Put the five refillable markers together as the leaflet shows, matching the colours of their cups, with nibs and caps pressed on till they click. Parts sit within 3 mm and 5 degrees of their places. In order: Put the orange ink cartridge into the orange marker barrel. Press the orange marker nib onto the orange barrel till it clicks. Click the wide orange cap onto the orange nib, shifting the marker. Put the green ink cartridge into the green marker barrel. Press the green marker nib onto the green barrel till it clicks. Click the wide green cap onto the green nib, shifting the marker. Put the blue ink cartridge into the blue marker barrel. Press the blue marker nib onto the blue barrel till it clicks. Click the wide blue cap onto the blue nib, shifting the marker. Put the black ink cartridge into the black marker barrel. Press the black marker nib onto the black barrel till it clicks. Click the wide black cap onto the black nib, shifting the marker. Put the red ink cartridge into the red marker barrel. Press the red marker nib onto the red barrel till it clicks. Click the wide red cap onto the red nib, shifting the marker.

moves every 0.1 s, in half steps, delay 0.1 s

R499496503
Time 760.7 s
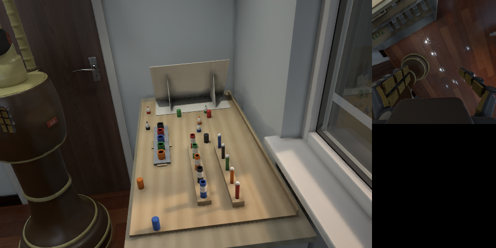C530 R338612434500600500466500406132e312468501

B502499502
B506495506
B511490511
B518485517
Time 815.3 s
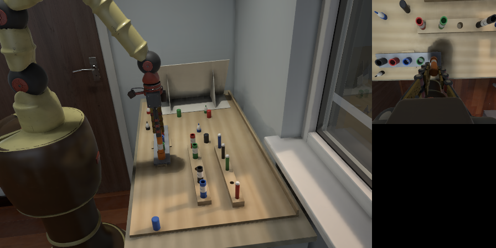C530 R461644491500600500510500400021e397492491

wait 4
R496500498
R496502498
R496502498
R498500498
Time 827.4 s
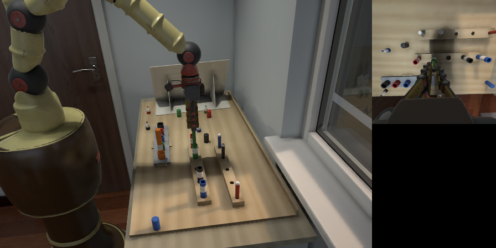C530 R496638485500600500510500400012e416501488

R498524500
R498528500
R498530500
R500530500
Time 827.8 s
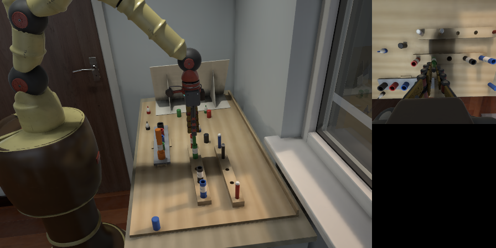C530 R496643485500600500510500400012e419504488

R498530500
R498530500
R498526500
R498518498
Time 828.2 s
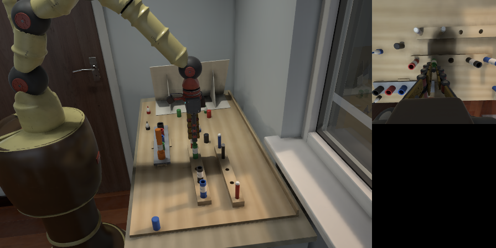C530 R497650485500600500510500400012e422507488

R496512498
R498508498
hold
hold
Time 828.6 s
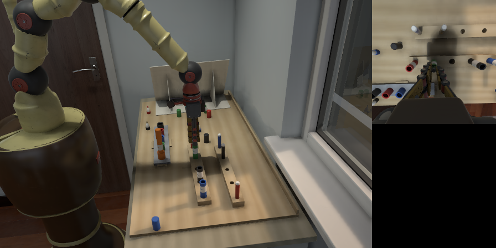C530 R497654485500600500510500400012e424509488

hold
hold
hold
R498496500500500500524
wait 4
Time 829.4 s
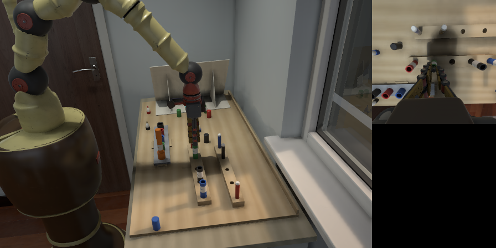C530 R497654485500600500510500400012e424509488

hold
hold
hold
hold
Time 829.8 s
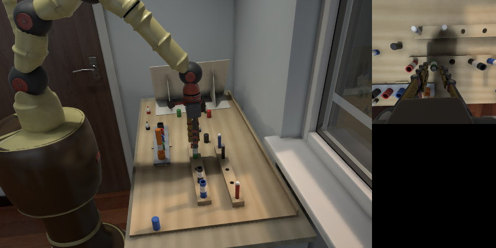C530 R497654485500600500510500400036e424509488

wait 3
R498490498500500500503
R498482498
R498470500
R496464504
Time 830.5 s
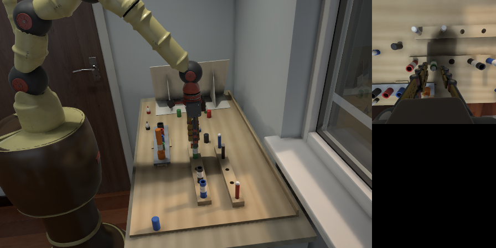C530 R497653485500600500510500400036e423509488

R499460518500500500503
R501464536500500500496
R504478560
R503492576
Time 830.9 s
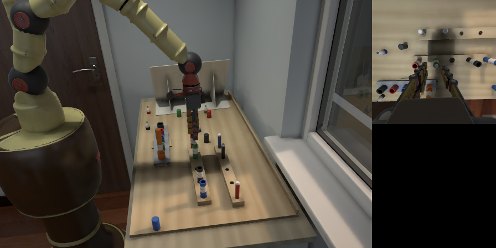C530 R497645488501600500510500400039e420505490

R505500586
R505504588
R505504590
R507504588
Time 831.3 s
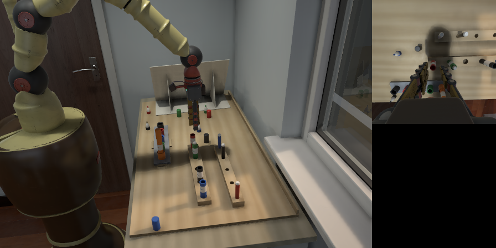C530 R498646506500600499510499400034e421506498

R511506588
R515512587
R519512585
R519514585
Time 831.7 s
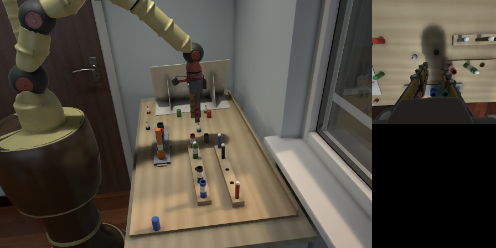C530 R501648525500600499510499400034e424509508

R517512585
R517512587
R517512587
R517512587
